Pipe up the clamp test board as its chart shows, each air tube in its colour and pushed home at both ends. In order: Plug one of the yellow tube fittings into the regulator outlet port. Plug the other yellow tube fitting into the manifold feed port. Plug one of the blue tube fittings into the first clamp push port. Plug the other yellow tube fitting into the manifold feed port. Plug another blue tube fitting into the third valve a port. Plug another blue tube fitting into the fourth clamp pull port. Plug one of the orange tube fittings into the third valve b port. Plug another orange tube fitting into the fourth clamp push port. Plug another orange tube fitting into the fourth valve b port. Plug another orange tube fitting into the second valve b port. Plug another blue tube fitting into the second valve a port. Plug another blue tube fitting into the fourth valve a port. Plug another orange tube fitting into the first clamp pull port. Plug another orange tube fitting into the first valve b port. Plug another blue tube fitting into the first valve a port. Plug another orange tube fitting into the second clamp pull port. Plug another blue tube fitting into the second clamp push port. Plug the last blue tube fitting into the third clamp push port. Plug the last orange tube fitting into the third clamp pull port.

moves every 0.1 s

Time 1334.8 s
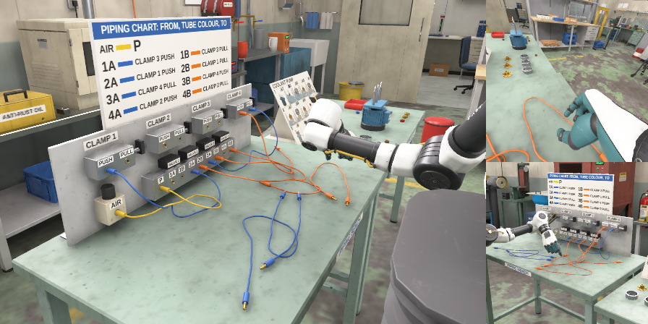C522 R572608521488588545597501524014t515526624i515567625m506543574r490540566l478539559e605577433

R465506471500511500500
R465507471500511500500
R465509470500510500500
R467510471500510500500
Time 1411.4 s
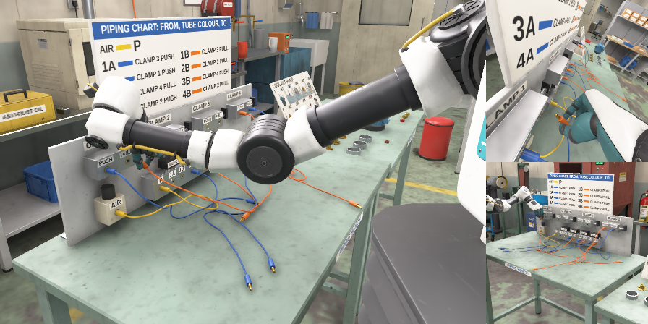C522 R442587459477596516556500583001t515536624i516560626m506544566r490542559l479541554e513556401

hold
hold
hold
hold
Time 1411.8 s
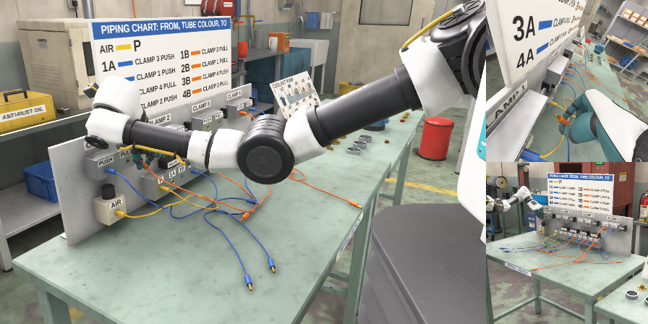C522 R442587459477596516556500583001t515536624i516560626m506544566r490542559l479541554e513556401

hold
hold
hold
hold
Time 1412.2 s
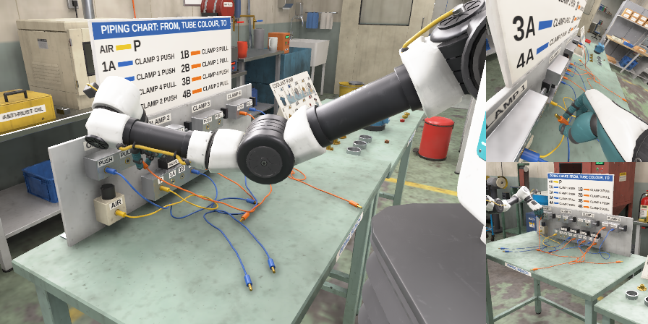C522 R442587459477596516556500583001t515536624i516560626m506544566r490542559l479541554e513556401

hold
hold
hold
R498502500
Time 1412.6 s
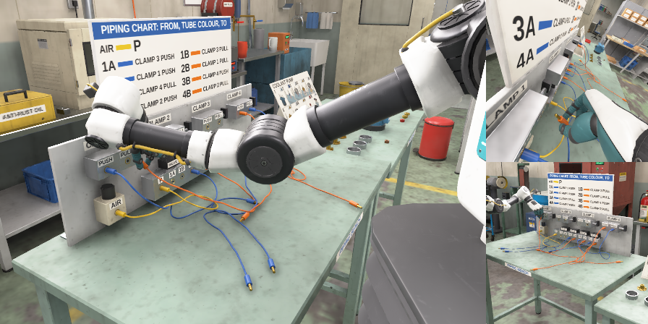C522 R442587459477596516556500583001t515536624i516560626m506544566r490542559l479541554e513556401

R495505501
R494506501
R494505501
R495504501
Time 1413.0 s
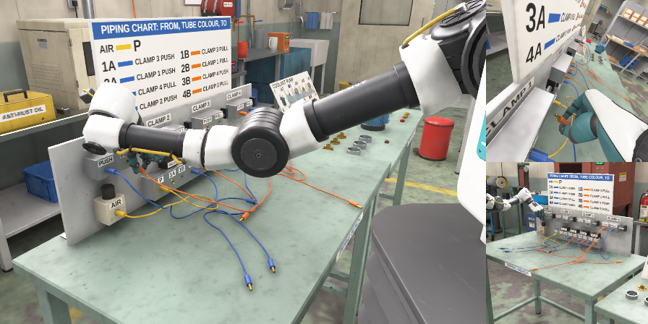C522 R439591460477596516556500583001t515536624i516560626m506544566r490542559l479541554e511553401

R495502501
R497500501
R498498501
hold
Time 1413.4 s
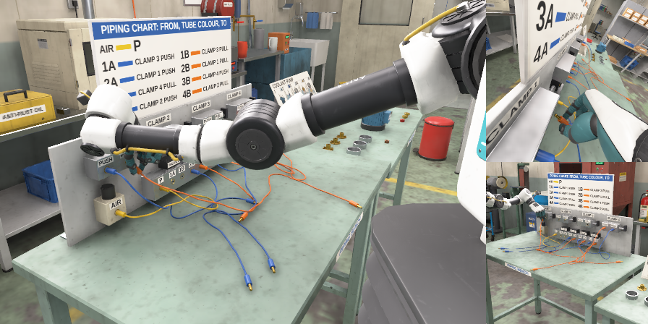C522 R437591461477596516556500583001t515536624i516560626m506544566r490542559l479541554e509549400

hold
hold
hold
hold
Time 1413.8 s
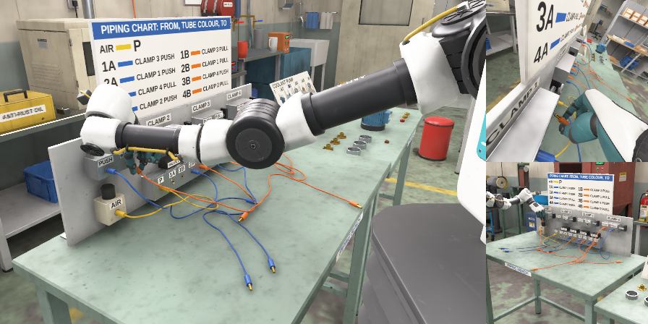C522 R437591461477596516556500583001t515536624i516560626m506544566r490542559l479541554e509549400

hold
hold
hold
hold
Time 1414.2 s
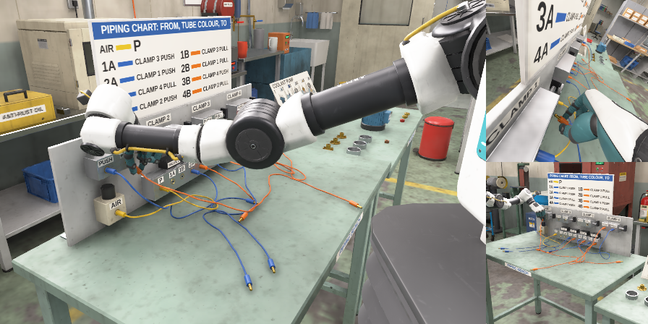C522 R437591461477596516556500583001t515536624i516560626m506544566r490542559l479541554e509549400

hold
hold
hold
hold
